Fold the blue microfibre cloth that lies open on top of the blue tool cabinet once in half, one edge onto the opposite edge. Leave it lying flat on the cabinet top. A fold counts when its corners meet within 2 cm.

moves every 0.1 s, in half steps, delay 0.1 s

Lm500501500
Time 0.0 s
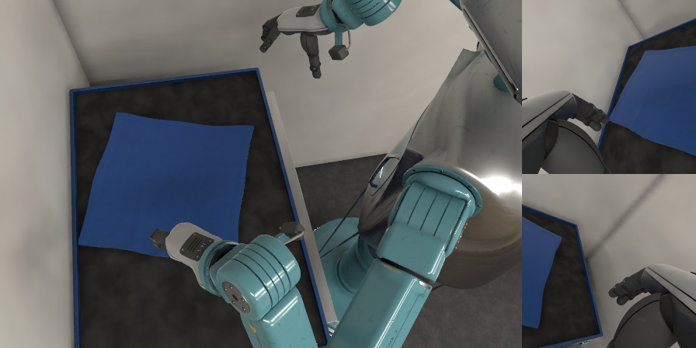C562 R525658397500600500416500555096t515488623i521606624m504606625e578622449 L487662297500600500583500445096t515512623i521394624m504394625e535668247

R490508498500494500500t500506501i500494501m500494500e500500500 L505506512500506500500t500494501i500506501m500506500
R472518495500488500500t500511501i500489501m500488500e502492499 L514514528502514499500t500489501i500511501m500512500
R457532491500480500500t500511501i500488501m500488500e497504497 L520524544505522495500t500488501i500512501m500512500
R448542485500472502500t500512500i500488500m500488500e490520498 L524534553505530495500t500487500i500512500m500512500
R447550483500468502500t500512500i500489500m500488500e486536499 L526542554507534496500t500488500i500511500m500512500
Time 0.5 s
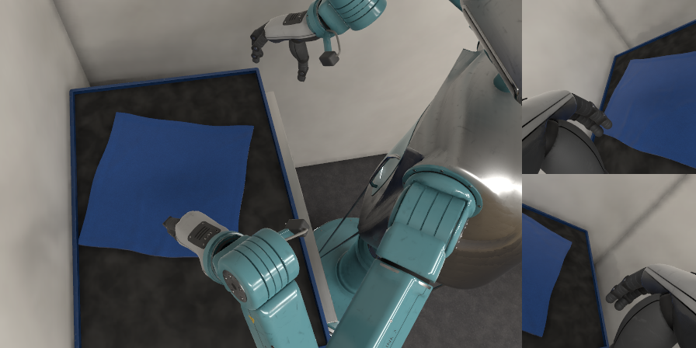C562 R519663395500600500411500545080t515499624i521593626m504594625e577622448 L490665304502600502576500435079t515500624i521406626m504406625e535669248

R450554484500466502500t500512500i500489500m500488500 L524546551508536494500t500488500i500511500m500512500
R456556485500466502500t500512500i500489500m500488500 L520546544508536494500t500487500i500511500m500512500
R462556488500466502500t500511500i500489500m500489500 L518546537507536496500t500489500i500511500m500511500
R469558492500466502500t500503500i500498500m500499500 L517550531508536494500t500496500i500502500m500501500
R472560495500468502500t501515498i500490499m500495499 L514554526508534494500t501485497i500510498m500505498
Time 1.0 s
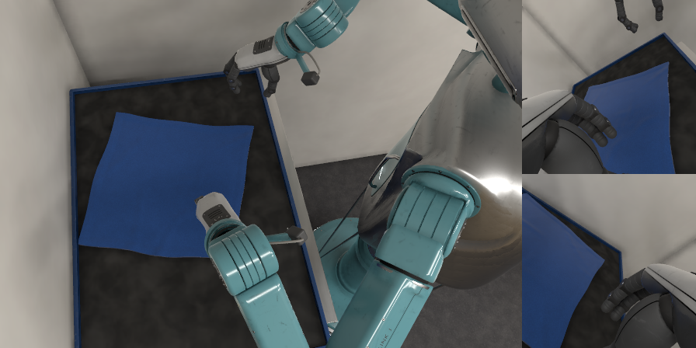C562 R507678392500600500401500515044t515517624i521576626m504576625e574632448 L496678316508599506550501414043t515482624i521424626m504424625e537675249

R479562495500468502500t500502500i500497500m500497500 L507558520508534494500t500499500i500503500m500503500
R483562494500468502500t500502500m500498500 L500560516507536496500t500494499i500506499m500504500
R489554495500470502500t501511498i500492498m500494499e503552511 L497554512507532496500t501486497i500511498m500507499
R494546499500476502500t500499500i500501500m500499500 L499544506505524497500t500503500i500498500m500500501
R498532501500484502500 L500528502502516499500t499507501i500495501
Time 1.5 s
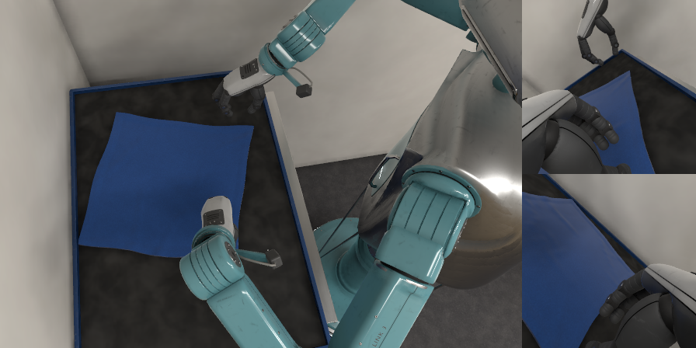C562 R502693390498600500401498487028t516527623i521568625m504572625e574644450 L498693321516598509522505403022t516470622i521434624m504430624e538680251

Lm500497501
hold
hold
R500504500 L500504500
R502532500 L505532503
R502558500 L509558504
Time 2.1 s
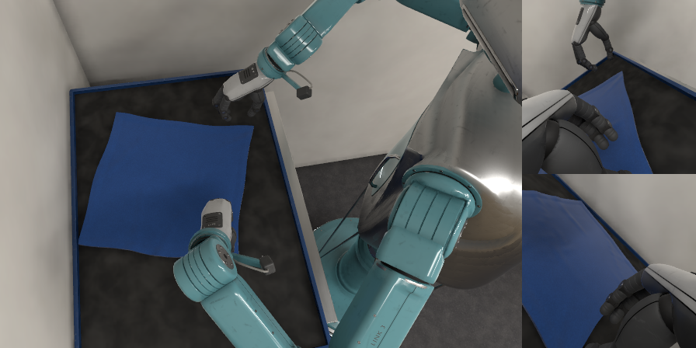C562 R502696391498600500402498482037t515521624i521573625m504573625e574647451 L498695321516598509517506402038t515480624i521427625m504427625e539681251

R502562500 L510562502
R500550500 L506552501
R500536500 L504538501
R500524500 L502524500
R500512502 L500512500
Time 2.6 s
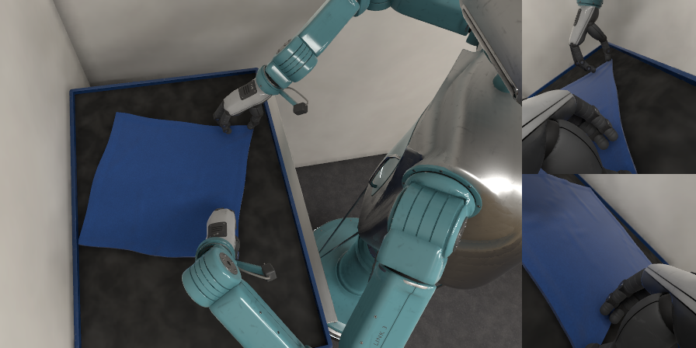C562 R502710391498600500402498482037t515521624i521573625m504573625e575655451 L499709322517598509517506402038t515480624i521427625m504427625e545687252

hold
Rt500499501 Lt501500501
hold
Rt500501501i500497500m500498501 Lt500498501i500502500m500503500
R498510501t500505500i500495500m500496500 L500508502t500495500i500505500m500505500
R494510501i500495500m500495500 L499508504m500505500
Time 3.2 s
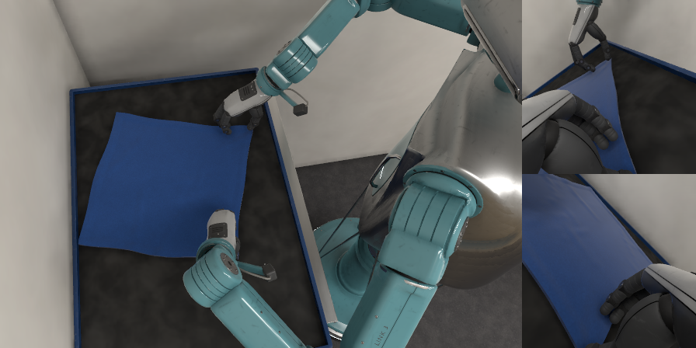C562 R502710391498600500402497482036t515521625i521573625m504573625e575655451 L499709322516598508517505402037t515479625i521427625m504427625e545687252

R492510500t500506500i500494500m500495500 L499510506t500494500i500505500m500505500
R492510498t500505500i500494500m500495500 L498510508t500495500i500505500m500505500
R494510499t500505500i500494500m500495500 Lt499495500i500505500m500505500
R494510501t501506500i500494500m500495500 L497508505t499495500i500505500m500505500
R492510500t501506500i500494500m500495500 L497508505t499495500i500505500m500505500
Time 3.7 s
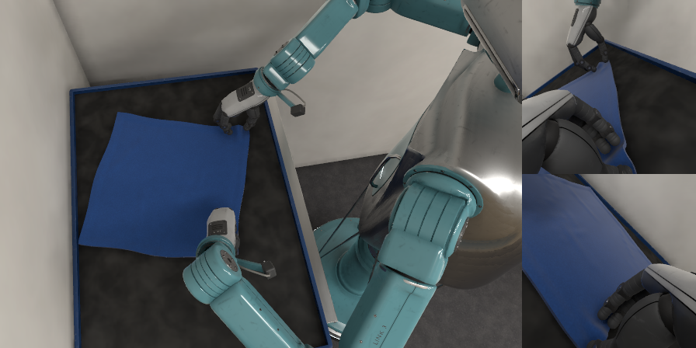C562 R501710390498600500402498482024t514525625i521564626m504565625e574655450 L499710323516598508517505402025t516474625i521435625m504434625e544687252

R492510500t501506500i500493500m500495500 L496508507t499495500i500505500m500505500
R494510501t500506499i500493499m500495500 Lt499495500i500505500m500505500
R496510501t500506499i500493499m500495500 L497508503t499495500i500505500m500505500
R496510501t500506499i500493499m500495500 L499508504t499494500i500505500m500505500
R494508501t500504500m500495500 L499508506t499494500i500506500m500505500
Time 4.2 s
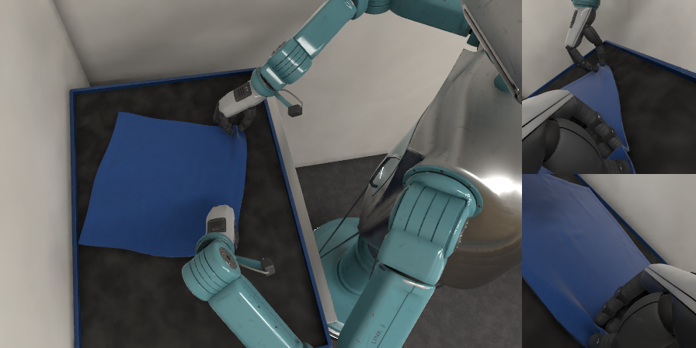C562 R499710390497600500402497482009t515533624i521556626m504557625e573655449 L499710325516598509517506402011t516468625i521442626m504441625e543687253

R494508501t500504500i500494499m500495500 L499508506t499493500i500506500m500505500
R494508501t501500500i500495499m500495500 L499508506t500493499i500507499m500505500
R494508501i500495499m500495500 L497510505t500497499i500507498m500505500
R494508501t500501500m500495500 L497508505m500505500
R496498501t500507498i499498499m500499499 L498498501i499504499m500505500
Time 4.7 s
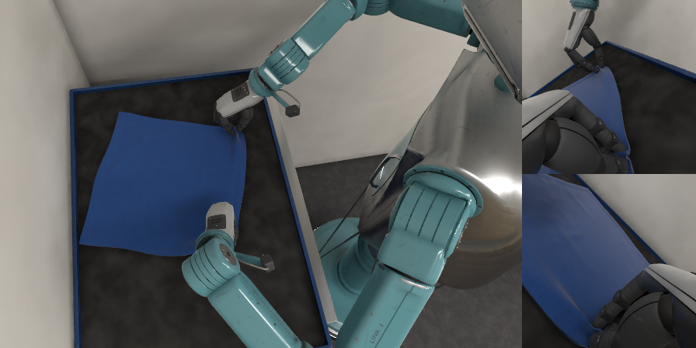C562 R498710390497600500402497482003t515532625i522550625m504551626e573655448 L499709326516598509517506402003t515465626i522448626m504447626e542687253

R498484501t501513497i499496498m500499498 L499484498t500494498m500501499
R498470501t501516496i499493498m500498498 L499472498t501489497i499505498m500501498
R498464500 L500468500t501485496i499508497m500503498
R500478500 L500478500t502483495i499509497m500504498
Rm501496498
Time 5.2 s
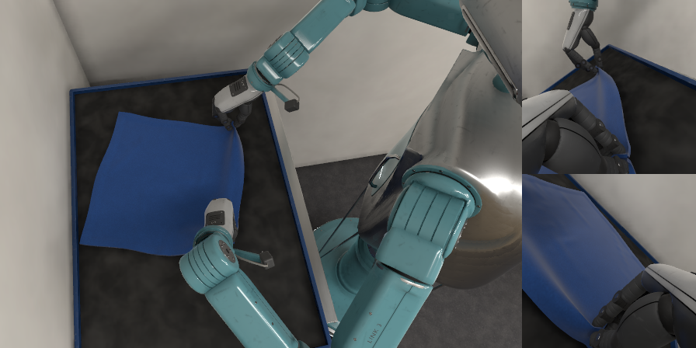C562 R497705390498600500402498482001t515535625i522551626m504550625e572652448 L498705326516598508517506402002t515466625i521450625m504448625e540685253

hold
hold
R515498499m500496498 L515500499
R529498499 L531500499
R544498498 L548502497
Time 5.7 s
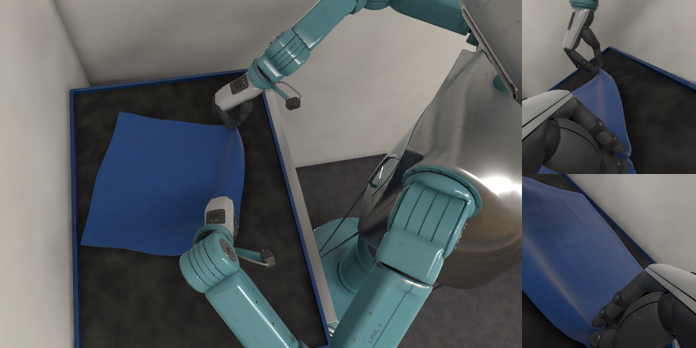C562 R498703390498600500402498482001t515535625i522551626m505550625e573651449 L499703326516598509517506402001t515465625i521449626m504449625e540685253

R552500496 L555502495
R550502496 L548502495
R542502496 L537500499
R523500499 L520500501
R508500500
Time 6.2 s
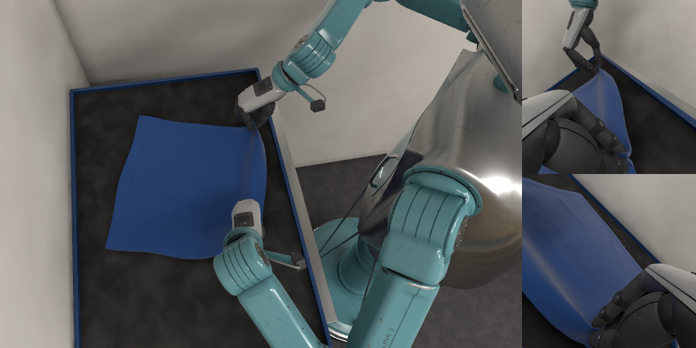C562 R510703389497600500402497482001t515535625i522551626m504550625e577651455 L511704325516598509517506402001t515465625i521449626m504449625e549690251

hold
R500502500500500498500
hold
R496498501 L496498501
R477492502499500504500 L473484502500500502500
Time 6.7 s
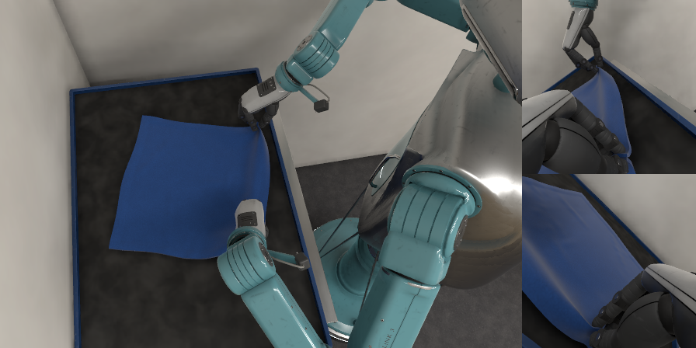C562 R511703389498600500402498482001t515535625i522551626m504550625e577651455 L512704325516598509517506402001t515465625i521449626m504449625e550690251

R456482504500500510500 L446468501497500503500
R448462504501500513500 L432446502497500505500
R448446504501500513500 L428428501497500505500
R447442505501500513500t501513496 L427424503499500506500e433410496
R444450509501500513500 L427434505499500506500
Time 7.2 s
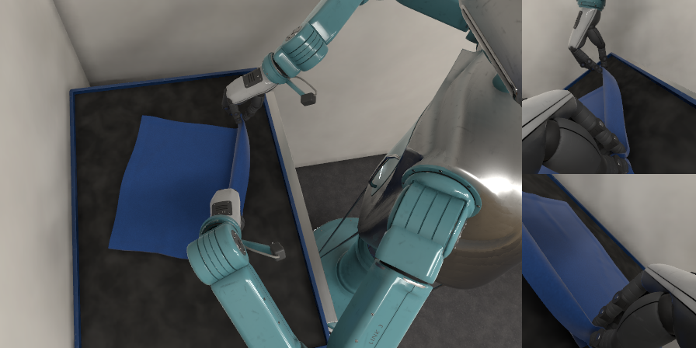C562 R501696390490600500402491482000t515535625i522551626m504550625e575647452 L499693326513599506517504401001t515465625i521450626m504449625e536678251

R438462509501500515500 L424454506497500505500
R434476508502500515500 L422472506496500507500
R438492507502500515500 L426492500498500508500e484344498
R447508507501500513500 L431510495498498508500e488350516
R451520508501500513500 L435522498
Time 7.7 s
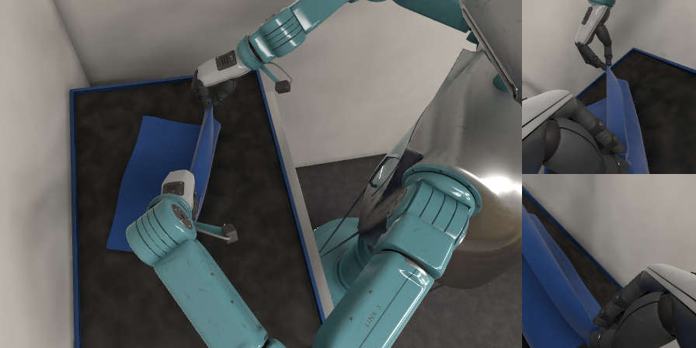C562 R484687392479598501404479482000t515535625i522551626m504550625e571645446 L479682327509600504516502401001t515465625i521449626m504448626e525644251

R446534509501500513500 L430540501499500506500
R442548510503502513500 L426562498498500508500
R451552508501502513500 L435568494496500507500
R461546507501500511500 L450558496
R478532507i498490496 L469538499499500504500
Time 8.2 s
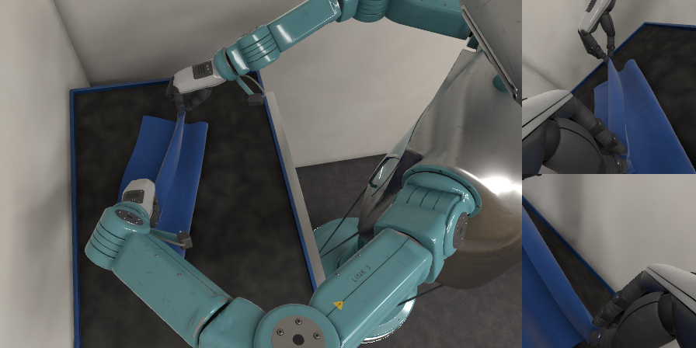C562 R470696393468595502407469482000t516536625i522552626m504550625e568652438 L460693327504600502517501401002t514465625i521449626m504447626e516629262

L488520497
hold
hold
hold
hold
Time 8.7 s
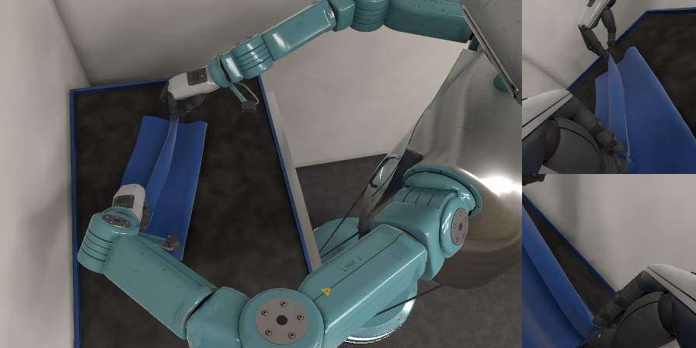C562 R467699393466594502408467481000t516536625i522552626m504550625e567655435 L456697327502600502517501401001t514465625i521449626m504447626e513630265

R495522505501502504500 L492530498498500501500
R490540506502502507500 L485552501
R488542505501500504500 L484554500498500501500
R493530504501500504500 L489542501
R499516504 L496524499
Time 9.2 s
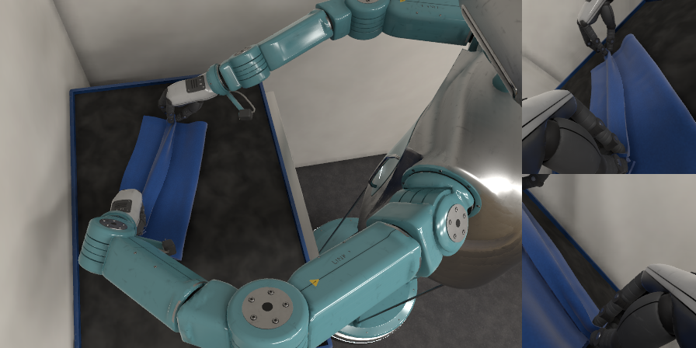C562 R464705393462593502409463481000t516536625i522552626m504550625e567659434 L453705328501600500517500401001t514465625i521449626m504447626e511632268

R501508504
hold
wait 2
Rt500509497i499494498m500500499 Lt502489497i499505498m500502498
Rt500502499i499502499m500506500 Lt501496499i500497500m500497499
Rt499498500i499507499m500509500 Lt501502499i500491500m500493499
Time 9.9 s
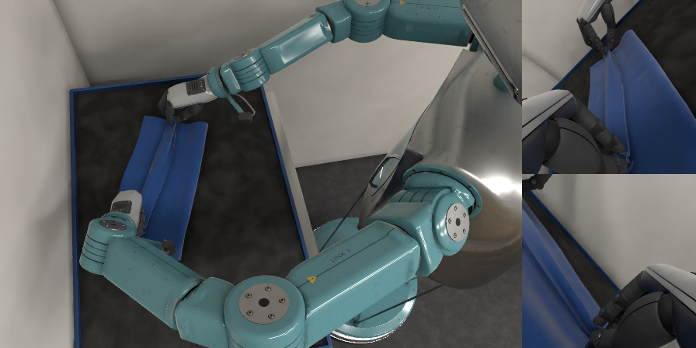C562 R464707393461592503409462481000t516536625i522552626m504550625e567660433 L453706328500600500517500401002t514465625i521449626m504447626e510632269

Rt499496500i499508499m500509500 Li500489500m500494499
Ri500507499 Lt501504500i500493499m500495500
Rm500502500 Lt500502500m500498500
Ri500501500 Li500501499
R498500500t500497500i500502500m500503500 L500500500t500503500i500498500m500498500
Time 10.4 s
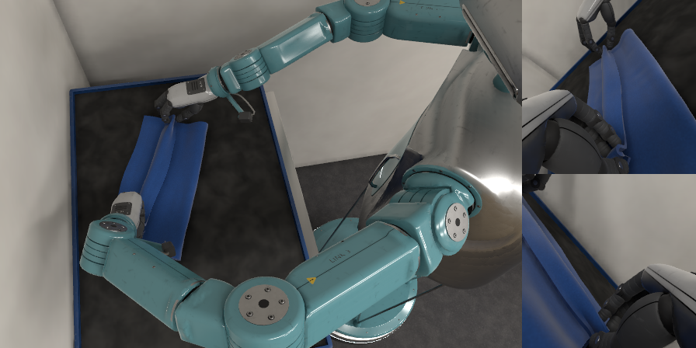C562 R464707394461592503409462481013t515533624i521562625m504561625e567661433 L453707327500600500517500401013t515467624i521438625m504439625e510633269

R492492500t500494500i500504500m500506500 L497492503t500506500i500495500m500495500
R485482502t500497500i500502500m500503500 L492480508t500503500i500497500m500497500
R479468503t500493500i500506500m500507500 L483464510t500507500i500494500m500493500
R479454501t500497500i500502500m500503500 L482450508t500503500i500498500m500497500
R496438501t500493500i500507500m500507500 L495438505t500508500i500493500m500493500
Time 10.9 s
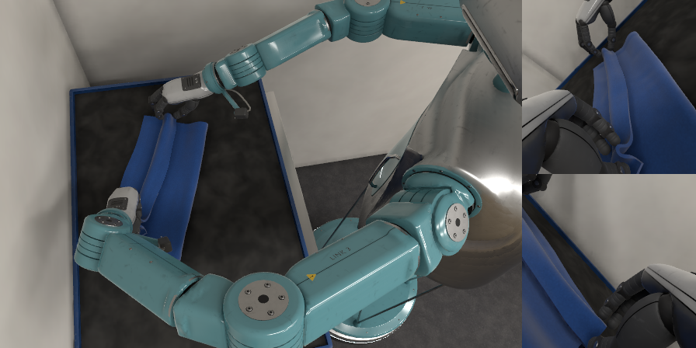C562 R461703394461592503409463481022t515528624i521566625m504566625e566658431 L451703329501600500517500401022t515472624i521434625m504435625e509631271

R520430503t500498500i500502500m500502500 L518430502t500502500i500498500m500498500e522480477
R548430506t500493500i500507500m500506500e518468562 L546432497t500507500i500493500m500494500e536490453
R568438507t501498500i500502500m500502500 L568438492t500502500i500498500m500498500
R583448506t501493500i500507500m500507500 L582450485t500507500i500493500m500493500
R589458507t500498500i500502500m500502500 L588458485t500502500i500498500m500498500
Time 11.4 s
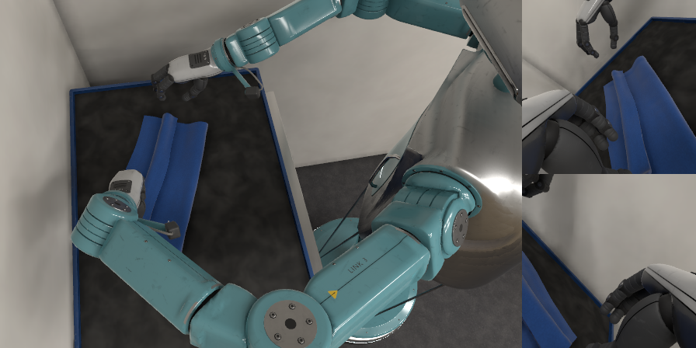C562 R469686395461592503409462481037t515521624i521573625m504573625e569649441 L458686328500600500517500401037t515479624i521427625m504427625e516628263

R579470507t500493500i500507500m500507500 L581470487t500507500i500493500m500493500
R560478507t500489500i500510500m500510500 L564480491t501511500i500490500m500490500
R532490506t500489500i500511500m500511500 L536492495t501511500i500489500m500489500
R510498502i500507500m500507500 Li500493500
L502500499498500500500
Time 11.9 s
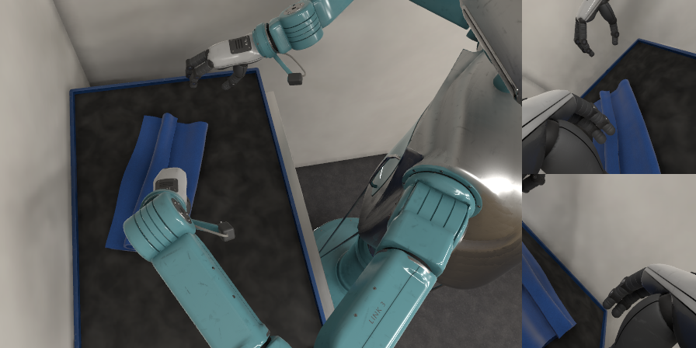C562 R487678397461592503409462481060t515510625i521585625m504585625e577645455 L476678326500600501517501401060t515490624i521415625m504416625e525645251

L500500500
hold
L498504501500502498500
L489520512500510498500
L478540523499518496500
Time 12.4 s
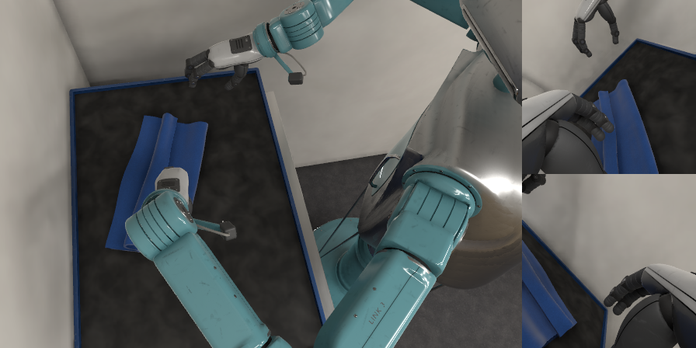C562 R487678397461592503409462481066t515507624i521587625m504587625e577644455 L476678326500600500516500401065t515493624i521413625m504413625e525644251

L470558532499526494500
L464568536499530494500
L463576532501534494500
L467580527501536494500
L474574520501530496500
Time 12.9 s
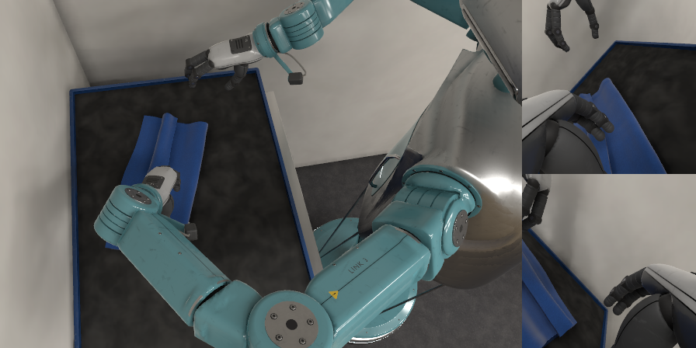C562 R487678397461592503409463481066t515507624i521587625m504587625e577644454 L469694333506600498492499400066t515493624i521413625m504413625e513627266

L483562512500518498500
L486540505
L485520502502502500500
L479508503
L472502503
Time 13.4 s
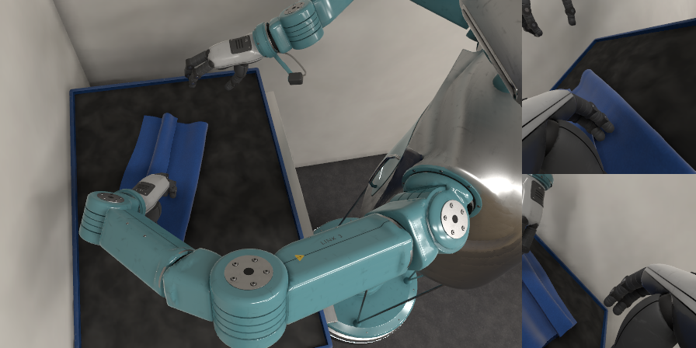C562 R487678397461592503409463481066t515507624i521587625m504587625e577644455 L464707336508600498477500403066t515493624i521413625m504413625e505633278

L467500502
L465496502
L465492502
L464484504
L464476504
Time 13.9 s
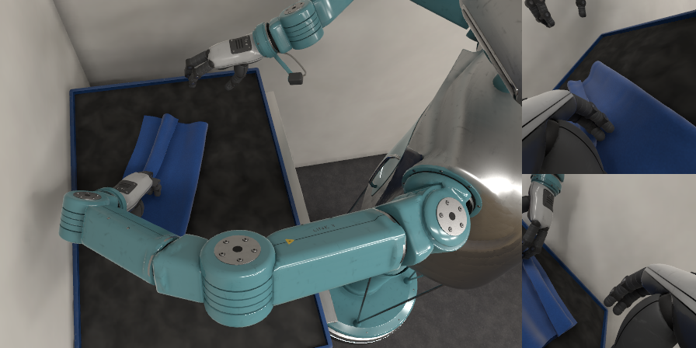C562 R487678397461592503409463481066t515507624i521587625m504587625e577644454 L455707337508600498477500403066t515493624i521413625m504413625e501635286

L467468502
L475460500t500502500i500498500m500498500
L485452501t500501500i500499500m501500500
L502436500t500505500i500496500m500496500
L518422502t500501500i500499500m500499500
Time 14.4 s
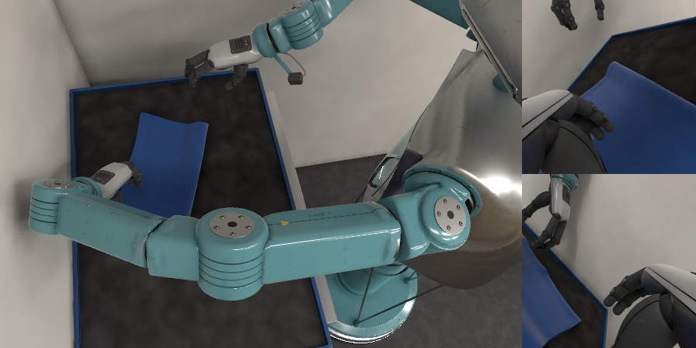C562 R487678397461592503409463481066t515507624i521587625m504587625e577644455 L448697337508600498477500403068t515494624i521412625m504412625e499635293

L539424499t500506500i500495500m500494500
L557434494t500501500i500499500m500499500
L568442490t500506500i500494500m500494500
L572450491t500501500i500499500m500499500
L570462493t500504500i500496500m500495500
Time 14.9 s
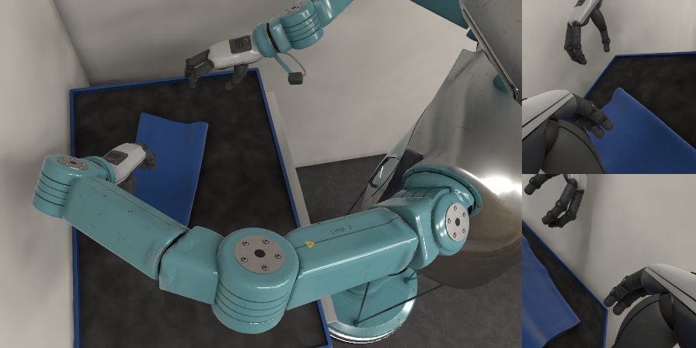C562 R487678397461592503409463481066t515507624i521587625m504587625e577644455 L459679337507600498477500403077t515499625i521407625m504407625e507624280

L559474494m500497500
L538486497
Lt500501500
hold
hold
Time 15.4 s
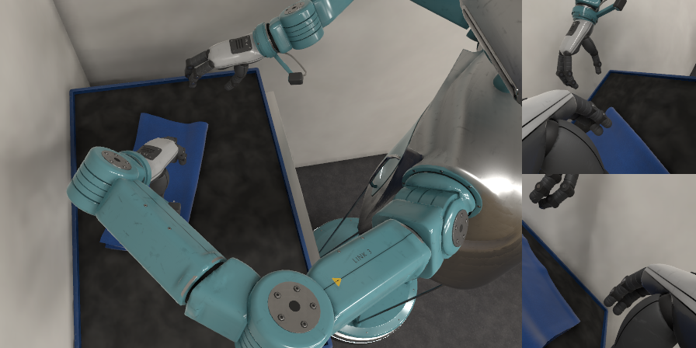C562 R487678397461592503409463481066t515507624i521587625m504587625e577644455 L471672335507600498477500403085t515503624i521403625m504403625e513622269

hold
hold
hold
hold
hold
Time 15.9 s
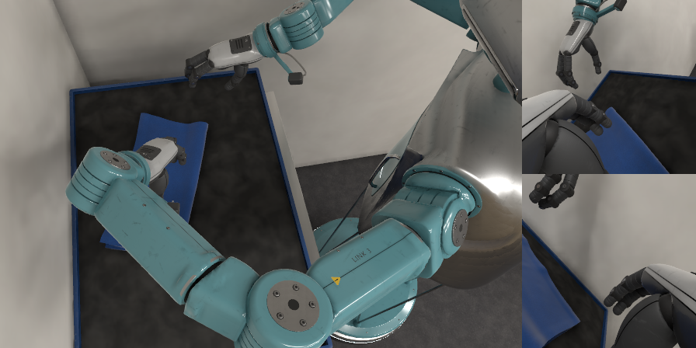C562 R487678397461592503409463481066t515507624i521587625m504587625e577644455 L471673335508600498477500403086t515504624i521403625m504403625e513622269

hold
hold
hold
hold
hold
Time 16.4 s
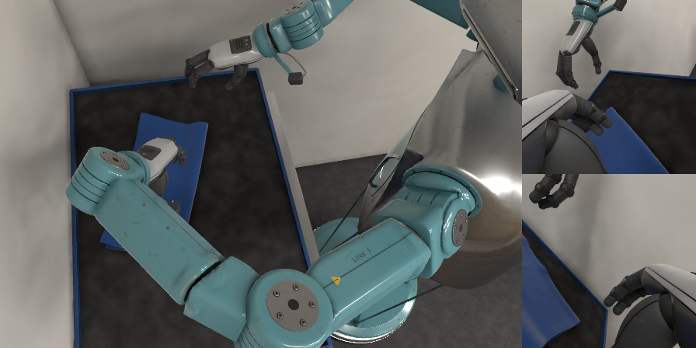C562 R487678397461592503409463481066t515507624i521587625m504587625e577644455 L471673335508600498477500403086t515504624i521403625m504403625e513622269

done
